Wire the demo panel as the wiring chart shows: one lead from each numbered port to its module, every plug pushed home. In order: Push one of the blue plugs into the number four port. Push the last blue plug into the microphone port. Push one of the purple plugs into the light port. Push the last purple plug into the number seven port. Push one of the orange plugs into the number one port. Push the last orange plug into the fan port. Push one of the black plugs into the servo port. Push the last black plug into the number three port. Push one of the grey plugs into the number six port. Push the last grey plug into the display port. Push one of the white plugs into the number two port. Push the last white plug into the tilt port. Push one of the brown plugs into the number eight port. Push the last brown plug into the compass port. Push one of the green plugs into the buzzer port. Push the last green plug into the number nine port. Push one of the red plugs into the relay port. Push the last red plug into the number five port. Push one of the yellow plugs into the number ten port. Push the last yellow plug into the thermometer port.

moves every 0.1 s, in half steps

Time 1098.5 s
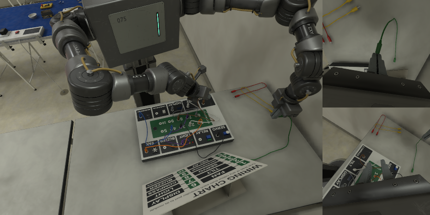C556 R542654366560574530572465440026e452580316 L616665347500600500509500400002e611577402

R499476437474542456500 L555410579502430501500e529436580
R504488439466546461500 L557410580502428501500e522436582
R508494441462546466500 L556412577502430501500e513438576
R514500443457546473500 L553416572502434501500e509448570
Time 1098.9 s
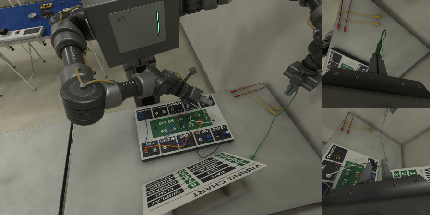C556 R543651353582557490538434435026e445586313 L627647364500600500556500417002e617564420

R515508444453546482500 L547424566502440501500e503452559
R521516452453544488500 L537440553502450501500e500462545
R525526463457540494500 L526462538502464501500
R527536474467532498500 L510490519505474498500
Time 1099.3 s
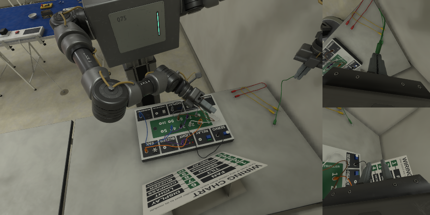C556 R547654344577541451515414451026e457597320 L634636374499600500580501440002e617557430

R525542484476524501500 L492520499508478495500
R518538492484516502500 L467546481512476492500
R511530498491508501500 L448560469514474492500
R506518500496504500500 L427566461514474492500
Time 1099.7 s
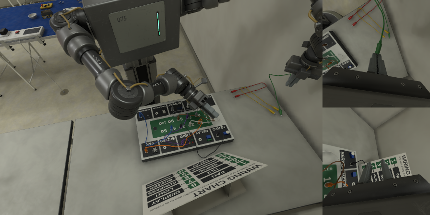C556 R551661343571536440511410458026e465606328 L627646370504599510590501455002e616560422

L413568453513474494500
L404564448510476495500e466516405
L401558446510476495500e455510401
L396548447512476496500e446514397
